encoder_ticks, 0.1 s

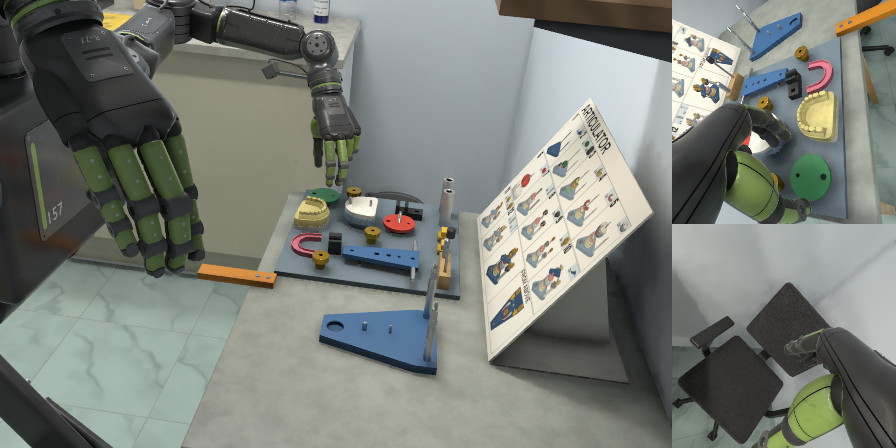R joints 148 61 -96 113 -84 114 -105, 356 -308 380, 0 0 -100, 86 -51 0, 96, tips 15 -12 123, 21 106 124, 4 106 125, -13 107 122, -28 104 102. L joints 67 102 -73 104 127 -63 -64, 336 448 77, 1 0 -100, -56 83 -1, 66, tips 15 -7 124, 24 -87 126, 6 -88 125, -10 -40 66, -22 -39 60. Torso joints 380. Base. Camera 583 -726 645, -16 85 -49, 97 22 7
3735,2740,961,3332,1094,3347,848,96,15,-12,123,21,106,124,4,106,125,-13,107,122,-28,104,102,2806,3214,1223,3229,3489,1326,1323,66,15,-7,124,24,-87,126,6,-88,125,-10,-40,66,-22,-39,60,380,0,0,2048

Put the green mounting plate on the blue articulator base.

3735,2740,961,3332,1094,3347,848,96,15,-12,123,21,106,124,4,106,125,-13,107,122,-28,104,102,2782,3206,1184,3231,3485,1382,1299,68,15,-5,124,24,-89,126,7,-88,125,-10,-40,66,-22,-39,59,380,0,0,2048
